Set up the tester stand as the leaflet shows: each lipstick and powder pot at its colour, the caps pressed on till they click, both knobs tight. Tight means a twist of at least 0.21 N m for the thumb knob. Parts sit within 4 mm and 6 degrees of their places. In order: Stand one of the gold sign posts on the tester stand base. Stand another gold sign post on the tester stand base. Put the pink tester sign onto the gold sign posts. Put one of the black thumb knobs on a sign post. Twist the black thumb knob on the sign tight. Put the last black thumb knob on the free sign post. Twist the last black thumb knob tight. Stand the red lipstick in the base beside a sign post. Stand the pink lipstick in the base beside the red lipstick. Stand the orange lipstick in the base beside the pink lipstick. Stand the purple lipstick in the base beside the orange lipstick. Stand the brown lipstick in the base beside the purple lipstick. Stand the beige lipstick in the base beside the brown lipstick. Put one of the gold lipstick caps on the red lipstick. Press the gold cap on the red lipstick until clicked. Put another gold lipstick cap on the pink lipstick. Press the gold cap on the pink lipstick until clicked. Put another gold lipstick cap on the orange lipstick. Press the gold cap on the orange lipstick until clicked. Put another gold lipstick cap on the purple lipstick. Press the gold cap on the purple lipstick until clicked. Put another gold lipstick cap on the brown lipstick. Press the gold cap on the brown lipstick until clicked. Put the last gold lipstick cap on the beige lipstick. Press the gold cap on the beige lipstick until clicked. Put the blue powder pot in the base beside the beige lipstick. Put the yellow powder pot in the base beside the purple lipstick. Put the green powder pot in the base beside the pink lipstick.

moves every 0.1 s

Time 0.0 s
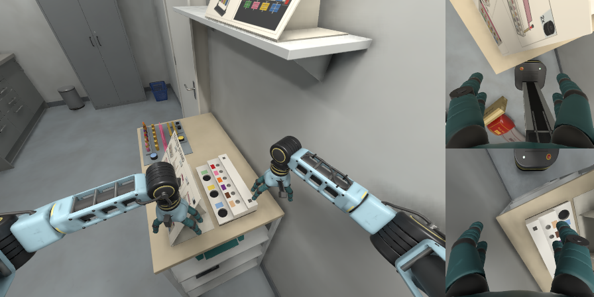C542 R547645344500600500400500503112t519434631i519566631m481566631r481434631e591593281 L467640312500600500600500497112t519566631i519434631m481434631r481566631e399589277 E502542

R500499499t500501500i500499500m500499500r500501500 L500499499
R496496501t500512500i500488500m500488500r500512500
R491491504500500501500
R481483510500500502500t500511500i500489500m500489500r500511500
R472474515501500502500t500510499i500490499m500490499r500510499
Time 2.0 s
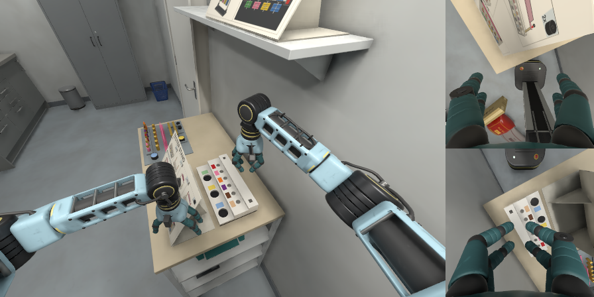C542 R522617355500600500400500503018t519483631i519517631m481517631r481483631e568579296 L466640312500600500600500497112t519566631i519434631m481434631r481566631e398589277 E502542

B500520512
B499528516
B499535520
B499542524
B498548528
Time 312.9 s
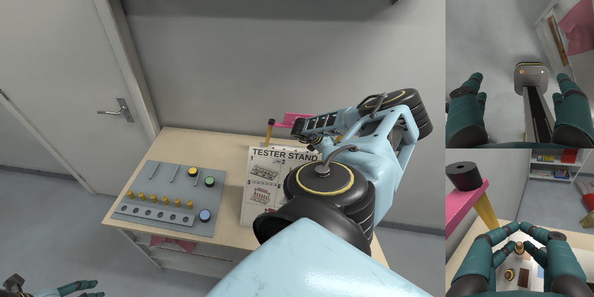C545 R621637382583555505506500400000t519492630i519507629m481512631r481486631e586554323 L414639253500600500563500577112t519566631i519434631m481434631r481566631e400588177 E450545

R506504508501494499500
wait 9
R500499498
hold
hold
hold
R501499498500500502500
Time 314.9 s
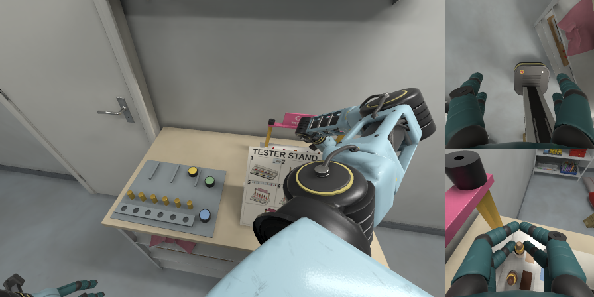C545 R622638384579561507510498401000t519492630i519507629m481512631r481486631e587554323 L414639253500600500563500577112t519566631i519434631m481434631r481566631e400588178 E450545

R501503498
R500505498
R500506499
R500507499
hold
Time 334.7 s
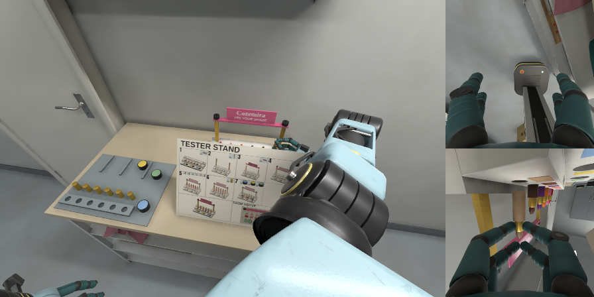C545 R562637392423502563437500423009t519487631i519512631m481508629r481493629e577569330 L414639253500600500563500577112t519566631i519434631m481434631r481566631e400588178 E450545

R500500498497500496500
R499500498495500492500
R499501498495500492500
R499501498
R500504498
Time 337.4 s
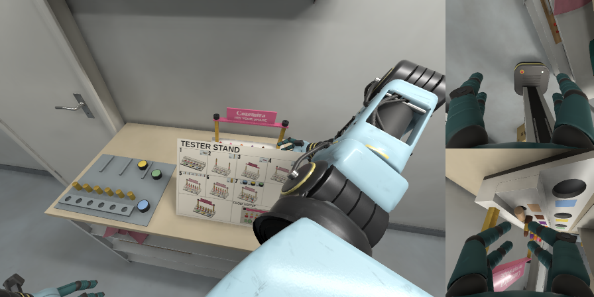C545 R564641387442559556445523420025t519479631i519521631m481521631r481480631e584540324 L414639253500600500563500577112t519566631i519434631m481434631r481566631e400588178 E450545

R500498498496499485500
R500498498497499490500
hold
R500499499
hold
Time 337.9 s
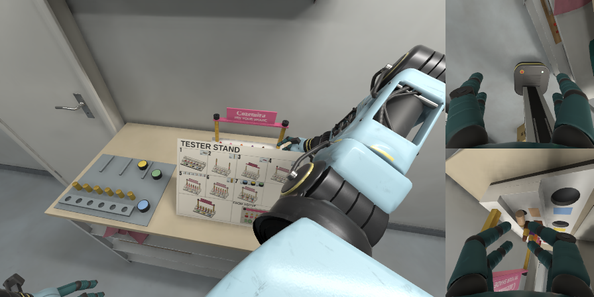C545 R565641387451569553449527418025t519479631i519521631m481521631r481480631e583536322 L414639253500600500563500577112t519566631i519434631m481434631r481566631e400588178 E450545

hold
hold
R494507505500499499500
R488515511500498499500
R485519515
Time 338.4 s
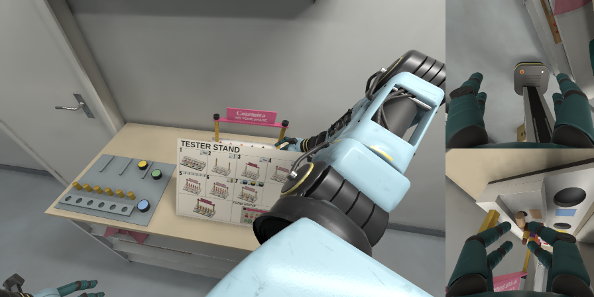C545 R562644389450569552451527417025t519479631i519521631m481521631r481480631e583538324 L414639253500600500563500577112t519566631i519434631m481434631r481566631e400588178 E450545

R486518514
R489513510
R492509506
R495505503
hold
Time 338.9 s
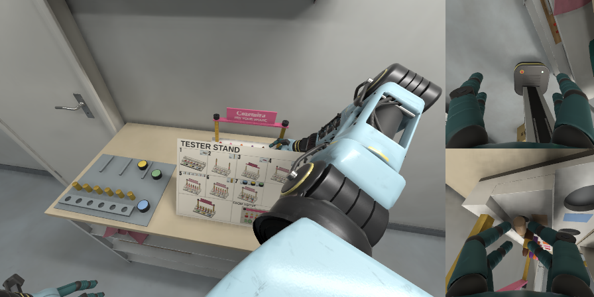C545 R558649393450569552451527417025t519479631i519520631m481521631r481480631e582544327 L414639253500600500563500577112t519566631i519434631m481434631r481566631e400588178 E450545

R499501500
hold
Ri500501501
hold
Ri500502501
hold
R500501500t500504500i500497501m500495500r500504500
R500502501
Rt500505500i500496500r500504500
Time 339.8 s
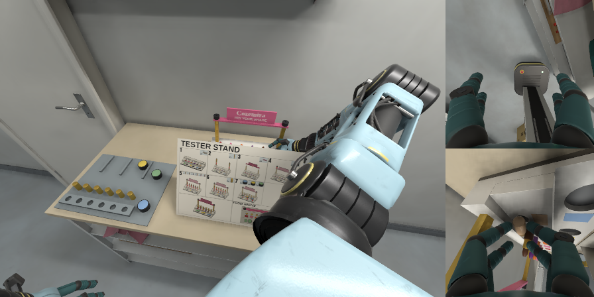C545 R558650393450570552451527417019t519482631i519517631m481518631r481482631e582545327 L414639253500600500563500577112t519566631i519434631m481434631r481566631e400588178 E450545

Rt500505500i500496500m500495500r500504500
R500501500t500499500i500501500m500496500r500504500
Rt500502499i500496499m500496499r500504499
Rt500504498i500494498m500496498r500504498
Rt500505498i500493498m500496498r500504498
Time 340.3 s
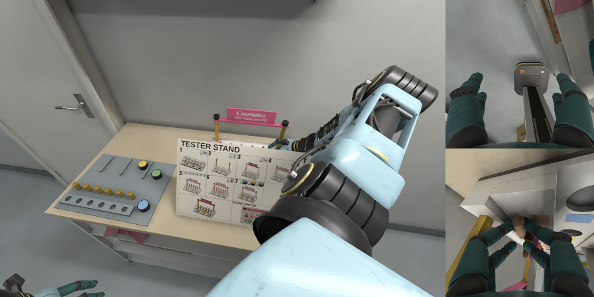C545 R558650394451569552451527417015t519483631i519515630m481513630r481487630e582545327 L414639253500600500563500577112t519566631i519434631m481434631r481566631e400588178 E450545

hold
Rt500505499
hold
hold
R501498498
R502497498
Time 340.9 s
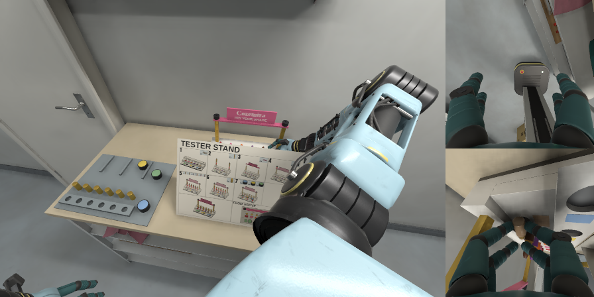C545 R558650394451569552451527417014t519484631i519515631m481510629r481490629e582545327 L414639253500600500563500577112t519566631i519434631m481434631r481566631e400588178 E450545

R504495497t500504499i500495499r500500501
R508494495t500503499m500501501r500499501
R512495493
R515497491
R515499491500498500500
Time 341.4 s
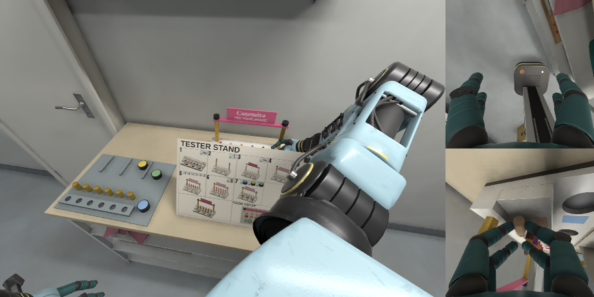C545 R562648392450569552451528417015t519484631i519515631m481511630r481489630e582543326 L414639253500600500563500577112t519566631i519434631m481434631r481566631e400588178 E450545

R515499490500495499500
R513499490500489500500
R510499490500483500500
R507499490500479500500
R505499491500477500500
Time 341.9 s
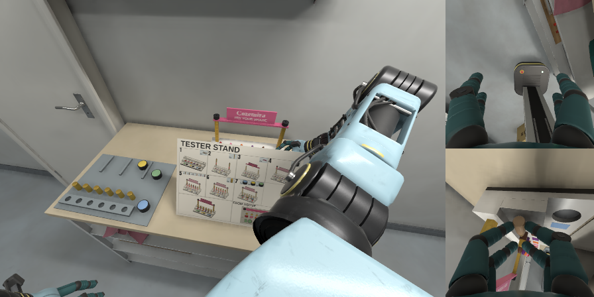C545 R566648388442570542468528409015t519484631i519515631m481511630r481489630e581545327 L414639253500600500563500577112t519566631i519434631m481434631r481566631e400588178 E450545

R504500491500477500500
R503499492500477500500
R503500492500477500500
R503500492500477500500
R504501492500478500500
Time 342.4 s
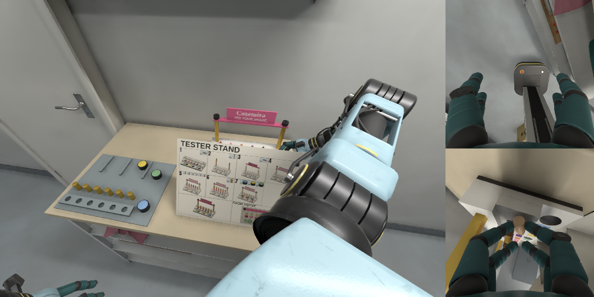C545 R567649385432570523496528404015t519484631i519515631m481511630r481489630e580552329 L414639253500600500563500577112t519566631i519434631m481434631r481566631e400588178 E450545

R504502493500481500500
R502502494500486500500
R501503496500491500500
R500501497500495500500
R500501498
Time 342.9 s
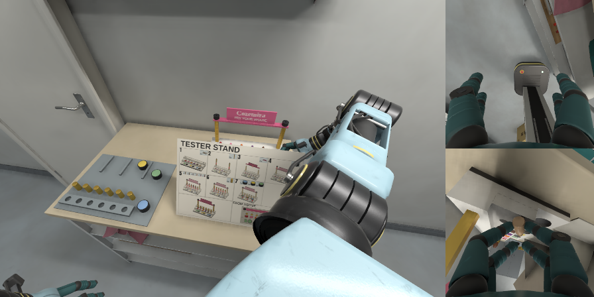C545 R568650383429570508516527405014t518484631i519514631m481511630r481489630e579558331 L414639253500600500563500577112t519566631i519434631m481434631r481566631e400588178 E450545

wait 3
R500501499t500504499i500494498m500499499r500501499
Rm500498499
hold
hold
Rt500502499i500497499
Rt501500500i500501500m500501500
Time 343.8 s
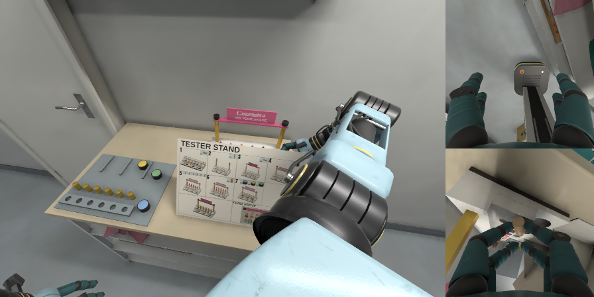C545 R568650383429570508516527405015t518483631i519514631m481509629r481490629e579559331 L414639253500600500563500577112t519566631i519434631m481434631r481566631e400588178 E450545

Rt500498500i500502500m500503500r500497500
Rt500496500i500505500m500506500r500495500
Rt500496500
hold
Rt500499500i500506501
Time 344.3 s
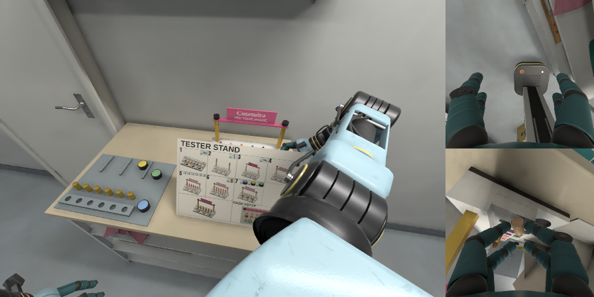C545 R568650383429570508516527405020t519479631i519515630m481515629r481486629e579559331 L414639253500600500563500577112t519566631i519434631m481434631r481566631e400588178 E450545

Rt500501500
Ri500507502
Ri500507502
R500501498i500508502
Ri500509502
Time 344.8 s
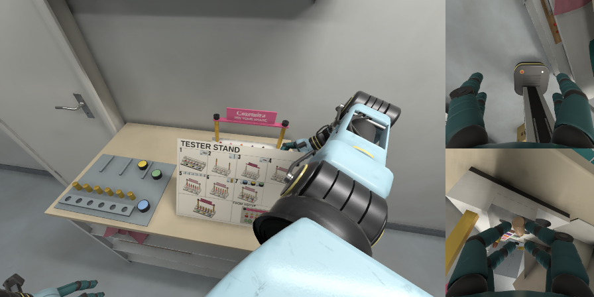C545 R568650383429570508516527405020t519480631i519516630m481515629r481485629e579559331 L414639253500600500563500577112t519566631i519434631m481434631r481566631e400588178 E450545

hold
Ri500510503
Ri500510503
Ri500511503
hold
R500498498i500512503
R500495498
R500489498i500512503
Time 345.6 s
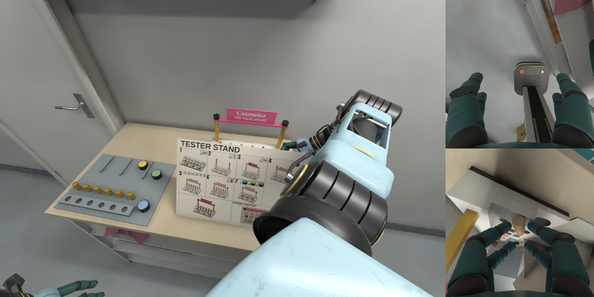C545 R568649383429570508516527405026t519480631i519522632m481515629r481485629e579558331 L414639253500600500563500577112t519566631i519434631m481434631r481566631e400588178 E450545

R500485499
R499482499500500498500i500500499m500503501r500497501
R498482498499499495500i500494499m500504502r500496502
R495487497497498490500i500493498m500504502r500495502
R493492497495498485500m500503501
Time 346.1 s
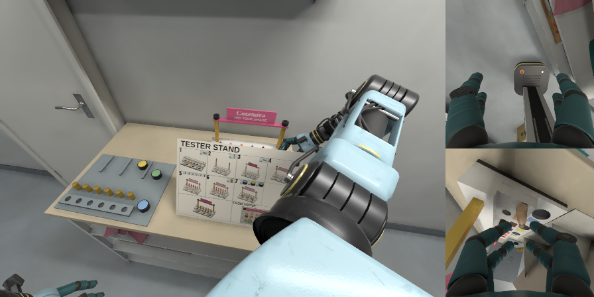C545 R567643383434575506519524405026t519480631i519522632m481519631r481482630e580550330 L414639253500600500563500577112t519566631i519434631m481434631r481566631e400588178 E450545

R492496496495499480500
R491497495497499477500m500502500
R491495495500501476500r500499500
R491493495503502475500
R490493496505504475500
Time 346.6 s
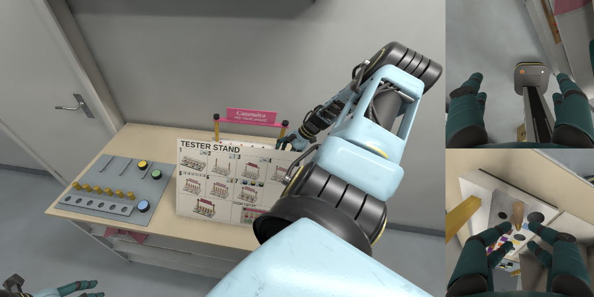C545 R565642381461592505524515404025t519480631i519521631m481521631r481480631e577536328 L414639253500600500563500577112t519566631i519434631m481434631r481566631e400588178 E450545

R489494497506504475500
R485496498505505476500
R481497498505505477500
R477498496504505481500
R476498494503504486500
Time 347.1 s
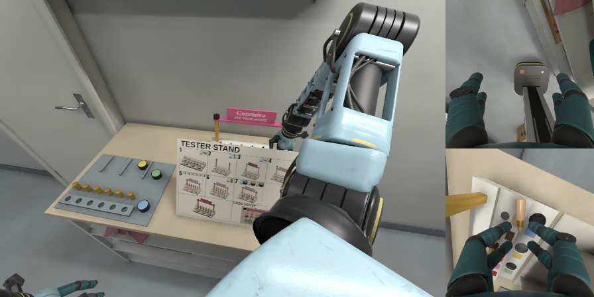C545 R559641381493599514522515404025t519480631i519521631m481521631r481480631e561523332 L414639253500600500563500577112t519566631i519434631m481434631r481566631e400588178 E450545

R482498493501502492500
R490499495500501496500
hold
R500499498
hold
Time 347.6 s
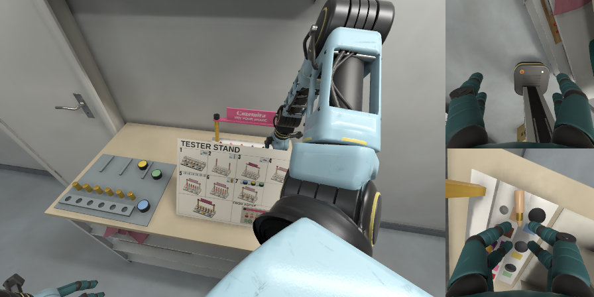C545 R555641380499599514521514403025t519480631i519521631m481521631r481480631e551520334 L414639253500600500563500577112t519566631i519434631m481434631r481566631e400588178 E450545

hold
R500499499
hold
R500506500
R501517502
R501525503
